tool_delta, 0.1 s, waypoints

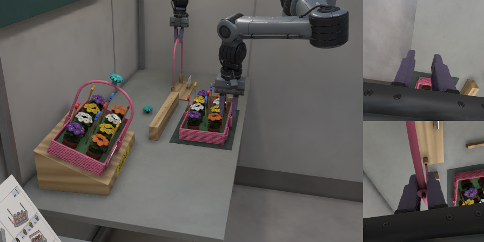R -2 546 2125, -3 98 -17, 98 0 -20, 17. L 172 552 1223, 0 100 0, -98 0 21, 30. Base. Camera 834, 1 43 90, 100 -3 0

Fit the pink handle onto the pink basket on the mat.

R458569484493500463483 L499500500 B500500500
